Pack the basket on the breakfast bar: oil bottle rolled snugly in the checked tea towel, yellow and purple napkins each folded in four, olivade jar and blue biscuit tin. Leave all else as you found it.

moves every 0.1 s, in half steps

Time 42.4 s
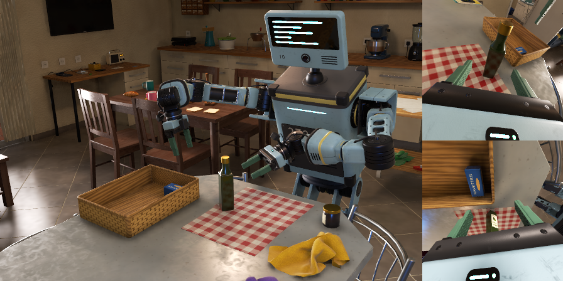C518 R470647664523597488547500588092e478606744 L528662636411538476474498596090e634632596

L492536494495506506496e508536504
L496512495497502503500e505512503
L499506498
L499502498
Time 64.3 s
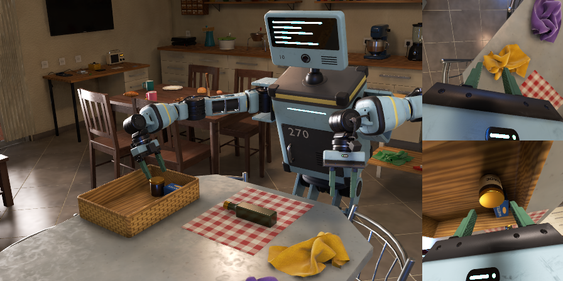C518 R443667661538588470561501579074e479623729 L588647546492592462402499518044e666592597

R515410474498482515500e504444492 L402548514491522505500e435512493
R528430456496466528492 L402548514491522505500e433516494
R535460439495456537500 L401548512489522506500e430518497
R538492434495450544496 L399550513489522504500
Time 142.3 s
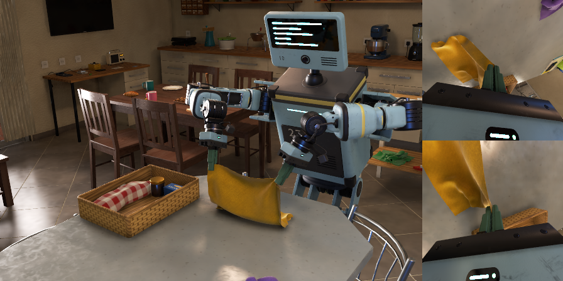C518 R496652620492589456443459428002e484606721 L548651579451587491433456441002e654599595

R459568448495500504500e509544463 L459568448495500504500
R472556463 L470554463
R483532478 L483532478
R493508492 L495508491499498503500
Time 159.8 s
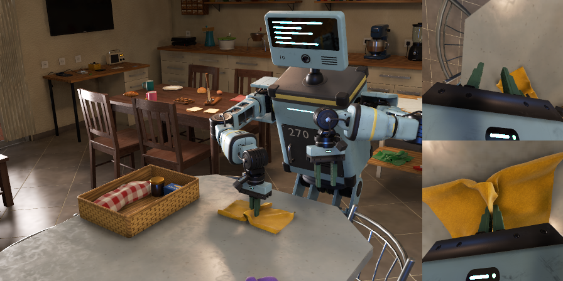C518 R534693615500600500422500562004e508632687 L588653582502599483401500488039e664610592

R500480500
R500460500500500500495
R500466500
hold
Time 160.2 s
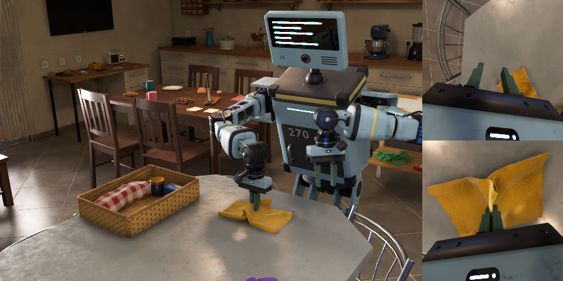C518 R534687615500600500422500562003e508629687 L588653582502599483401500488039e664610592

hold
hold
hold
hold
R489456499496510499500
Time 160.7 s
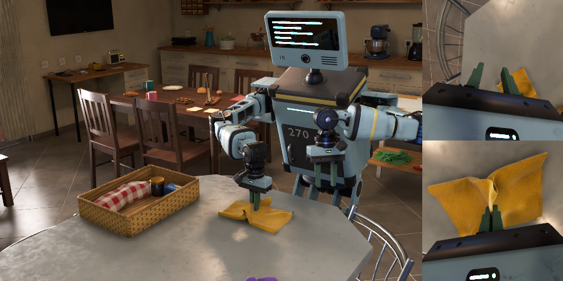C518 R534687615500600500422500563003e508629687 L588653582502599483401500488039e664610592

R479410498491518499500e478450515
R474390498491522499500e478438517
R477394499491524499500e484446516
R474396498491524499500e486450515
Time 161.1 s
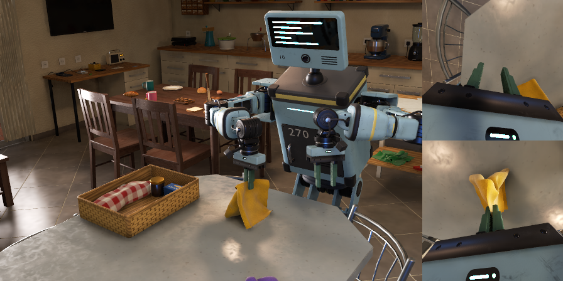C518 R529663615500600492434506575003e503619691 L588653582502599483401500488039e664610592

R470394497491526499500e489448518
R458404501489530499500e486454521
R442410503487532498500e479460527
R422434506485538498500e472472536
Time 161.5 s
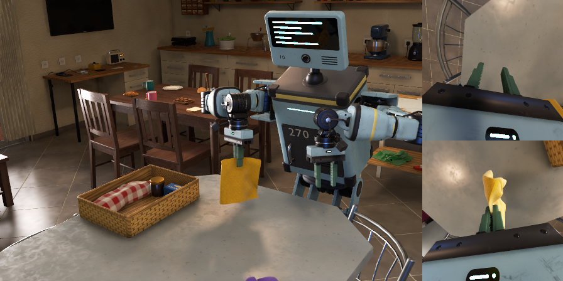C518 R518643615499599484453514587003e500608695 L588653582502599483401500488039e664610592

R406450507483542499500
R396474510483542499500
R392492511482540497500
R390500511483540499500
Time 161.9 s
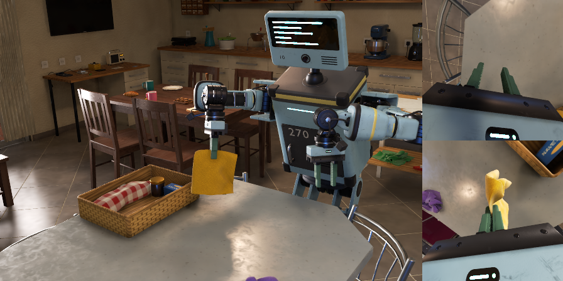C518 R496638617493596472482526595003e492607705 L588653582502599483401500488039e664610592

R388500512483540499500e471506543
R391502513485540498500e477504539
R389502514483542499500e479508534
R389504514483542499500e482510529
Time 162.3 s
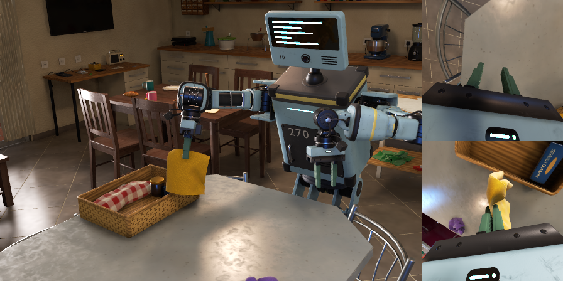C518 R471638620485592464512538592003e487609713 L588653582502599483401500488039e664610592

R389502514483540499500e486508523
R389504514485540498500e492508515
R389500514483540499500
R387502515483540499500
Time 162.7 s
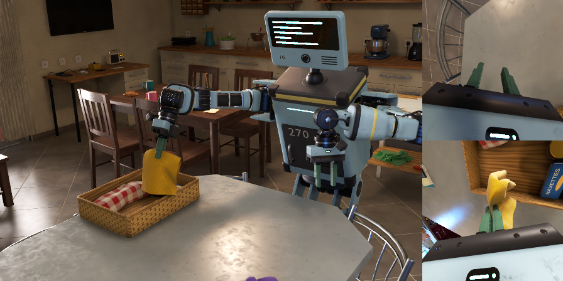C518 R447639624475588459539548579003e485610716 L588653582502599483401500488039e664610592

R395500514485538500500
R426500511490528501500
R459500504494516500500
R484500501
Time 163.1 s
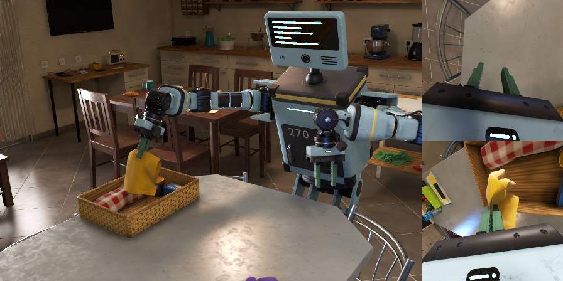C518 R433639626468585459553552567003e486611714 L588653582502599483401500488039e664610592

R496500499498502501500
hold
hold
hold
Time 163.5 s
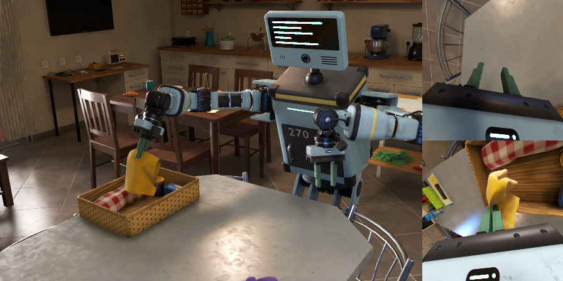C518 R433639626467585458553553566003e486611714 L588653582502599483401500488039e664610592

hold
hold
hold
hold
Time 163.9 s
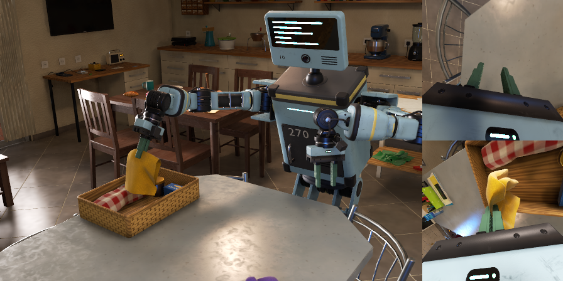C518 R433639626467585458553553566003e486611714 L588653582502599483401500488039e664610592

hold
hold
hold
hold
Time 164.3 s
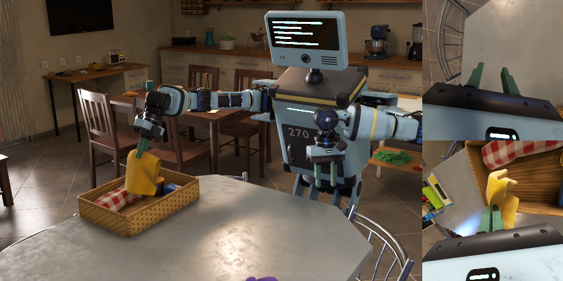C518 R433639626467585458553553566003e486611714 L588653582502599483401500488039e664610592

R488536481495500504500
R473572462490500509500
R467590456488500510500
R471584461488500510500
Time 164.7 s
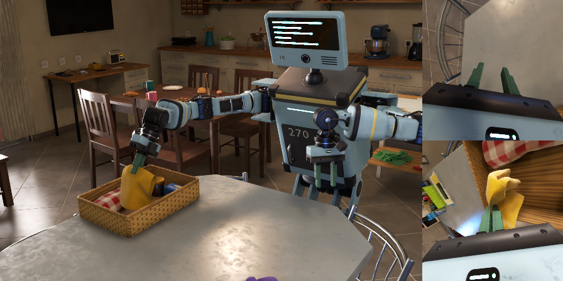C518 R427653618463580453550560563003e488618710 L588653582502599483401500488039e664610592

R489578487495500504500e503536495
R511568513503500497500e488526521
R525558534510500493500e480520538
R534556542513500489500
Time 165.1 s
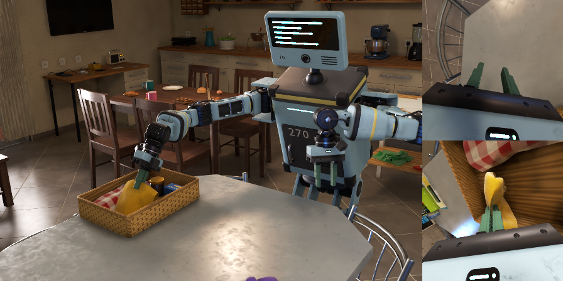C518 R430668622465583456551556565003e486625713 L588653582502599483401500488039e664610592

R535550546515500487500
R536552547515500487500 L500502500
R535548546515500487500
R535550546515500487500
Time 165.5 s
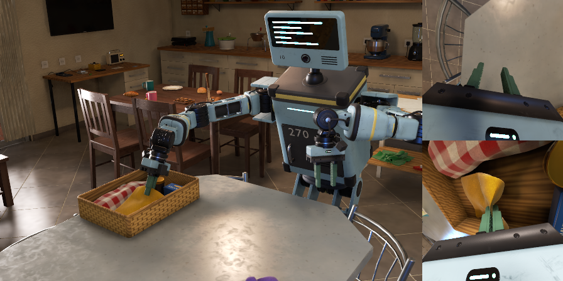C518 R438679631473590465556544570003e483629721 L588653582502599483401500488039e664610592

R535550546515500487500
R535544544515500489521
R527514533512500492500e493494519
R518484524508500493536
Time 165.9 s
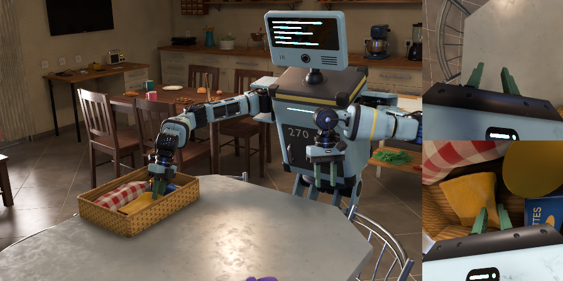C518 R444684640479594474558533574030e481631726 L588653582502599483401500488039e664610592

R512466519506500494500
R514468517506500494529
R513466515507500496500
R511462513506500494500
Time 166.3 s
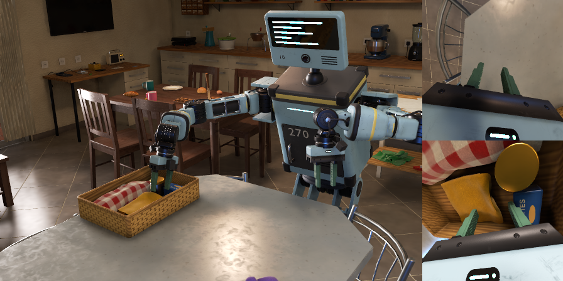C518 R447677643483596479560527576066e480627728 L588653582502599483401500488039e664610592

R507438510508500493500
R505412509510500493500
R509400508512500490500
R506406506512500492500e512446473
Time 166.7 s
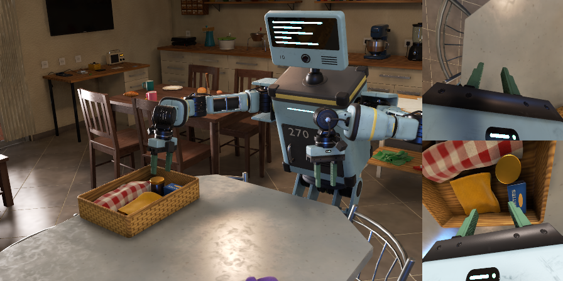C518 R449658645489598486561518577066e481619725 L588653582502599483401500488039e664610592

R503432503509500495500
R501462504505500496500
R501486502
hold
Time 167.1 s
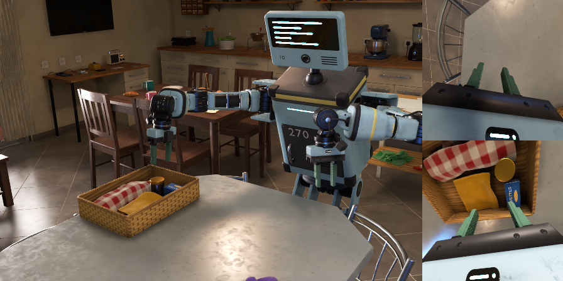C518 R449651646492599489561514578066e482613722 L588653582502599483401500488039e664610592

hold
R500500500
R504498499498496501497 L505502494498502501500
R521484493490476501507 L530506461494504500500
R539468485481454500507 L557510428487504500500e556504505
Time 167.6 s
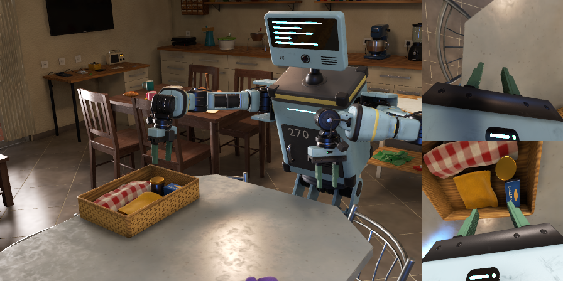C518 R451650645492599485555517582063e481613724 L590654579502598481401500489039e666611592

R549458482477442499500 L569512413485506500500e566506509
R553458483475440500507 L570512411484506501500e564510511
R553462483475440500500 L569514411483506499500e561514512
R552462484477440499500 L567510412483506499500e552510513
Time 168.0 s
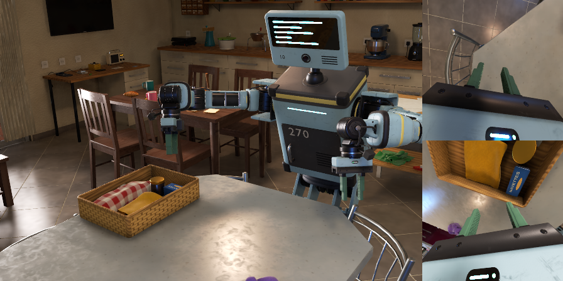C518 R462641642502594466515534593059e479613731 L605656560501595470400499494039e680613594

R552460486477442499500 L569512411483506499500
R554458485475442500495 L570512411483506499503
R557458486475440500500 L571512413484506501500
R555458487475442501500 L569510411484506501495
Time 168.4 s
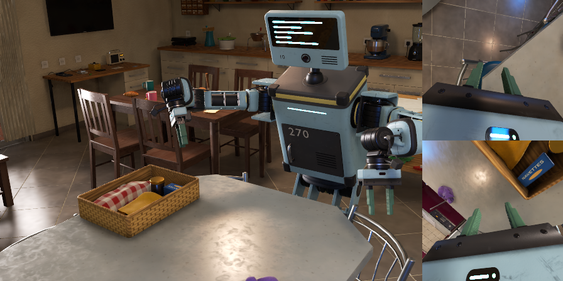C518 R474632639520586453474550582054e479615733 L621659540499591459400499498042e690616597

R555458487472444505500 L569510411483506499500
R554456485468444506497 L569510411483506499500e527504512
R556456485465446509507 L569510411483506499500
R557456486464448511500 L569508411484506501500
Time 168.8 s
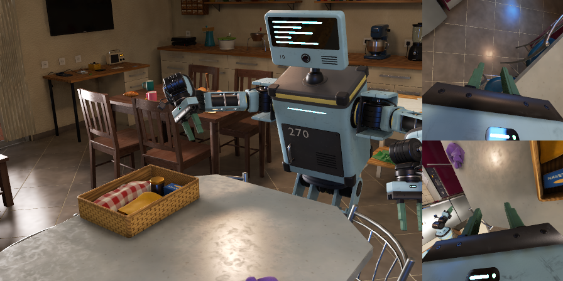C518 R486622636536576446442564551051e479617732 L636661521498586448400499503037e696618600

R555454487460452513500 L567510412484506501500
R554454485456456514500e499510503 L564510417484506501500
R553454488454458514500 L547508441487504500503
R553452488450460516500 L525502467
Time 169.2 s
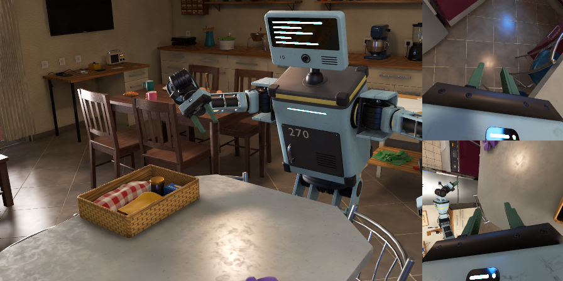C518 R498612633548562438424565507051e479619731 L649664504495580440400500508038e697620600

R553452488448464516500 L508498485
R551456488448466516500 L501500496498500501496
R553456488448466514500
R553454488448466514500
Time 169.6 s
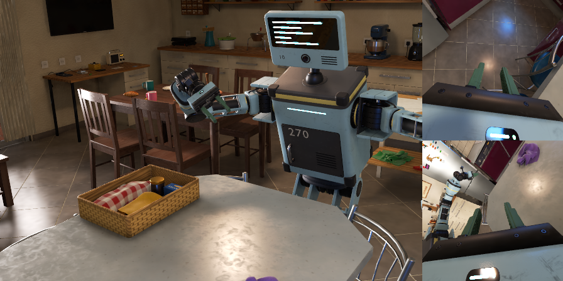C518 R509602630559543432421549463051e479625729 L650663502495579439400500508036e697620600

R553454488447468517500
R553454490447468517500e511520469
R552454492448466516500e516518464
R550456493450468516500e520516456
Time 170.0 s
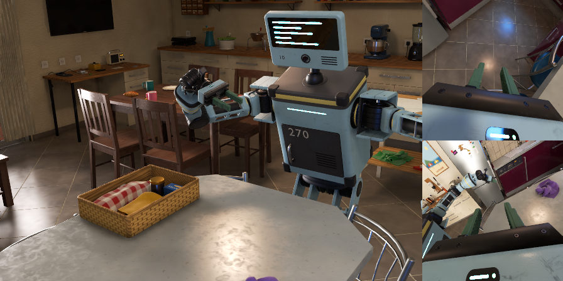C518 R521592628572525435430517430051e482629722 L650663502495579439400500508036e697620600

R536470495463478509500e515512468
R520486496480488504500
R506492500492494502500
hold
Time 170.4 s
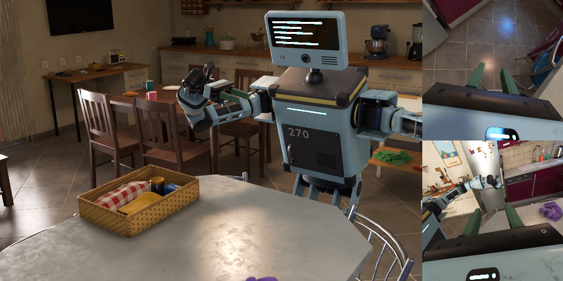C518 R526587627578517440439500421051e485631717 L650663502495579439400500508036e697620600

hold
hold
B500501497
B500501488
B500501475
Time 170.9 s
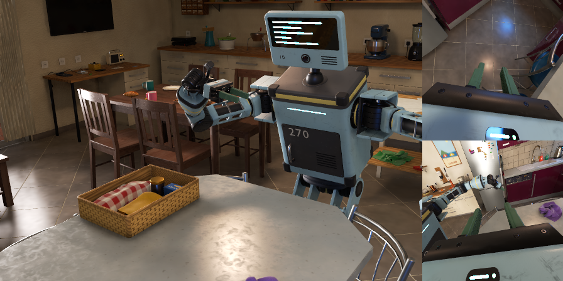C518 R525587629577518439438500422051e485631719 L647663502494579439400500509036e695620599

B501501461
B501501449
B500501440
B500501433
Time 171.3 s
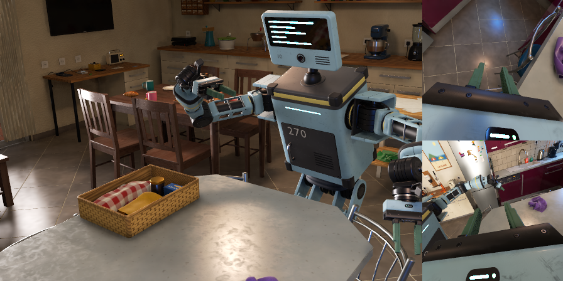C518 R512587642567517428427500432051e486631737 L615664499485579440403500524036e677620588

R503498501498500501500 B500502428
L501500502 B500502426
B501502425
B501502427
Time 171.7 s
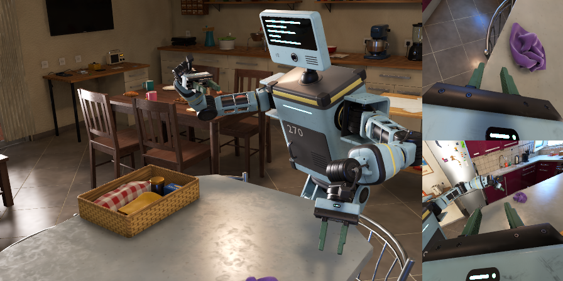C518 R498587667549517415414500450051e493631766 L566664505472579445411500545036e646620578

B500502433
B500501440
B500501449
B500501460
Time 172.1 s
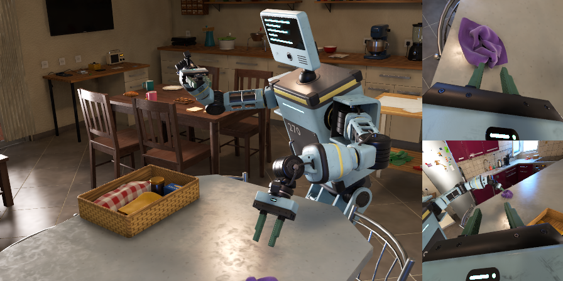C518 R490587690533517407406500467051e503631787 L527663518463579451420500560036e619620574

B500501473
B501500486
hold
hold
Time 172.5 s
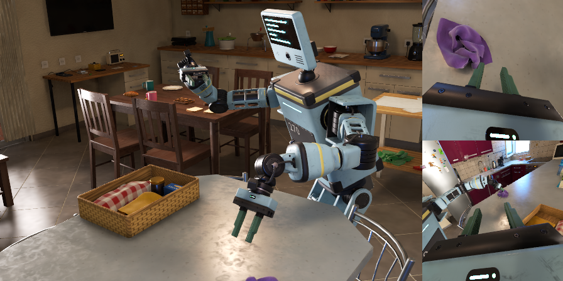C518 R489587696528517405404500472051e507631793 L516664522460579453424500565036e611620574

hold
hold
hold
hold
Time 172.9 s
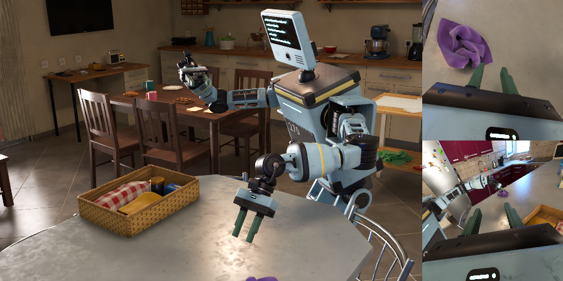C518 R489587696528517406404500472051e507631793 L516664522460579453424500565036e611620574

L493530492
L484560484
L481572481
L481564481
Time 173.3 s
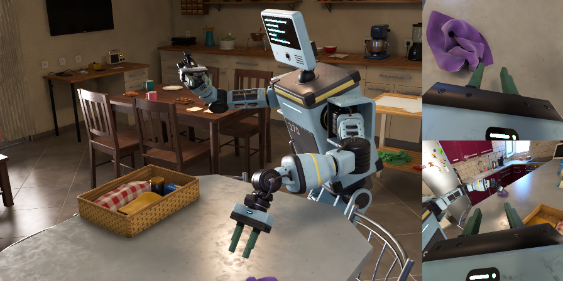C518 R488587696528517406404500472051e507631793 L513676519460579453424500565036e607624575

L488546487498498501500
L494526494
hold
L499502498
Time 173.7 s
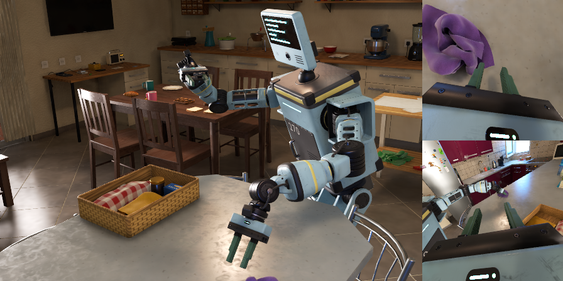C518 R489587696528517406404500472051e507631793 L512681518460579453423500564036e603627576

hold
hold
L488526487497500499503
L475552474497500499497
L474558477497500497500
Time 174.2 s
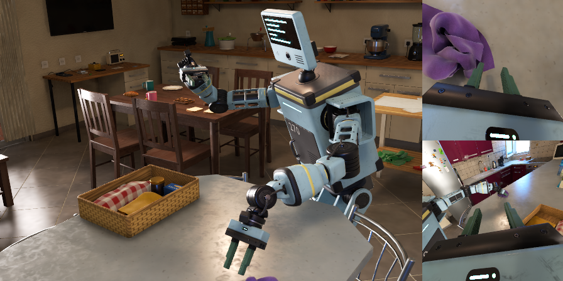C518 R489587696528517406404500472051e507631793 L509686515461578452423501564033e597629578

L483546485
L494536494
L499526498
L499514498
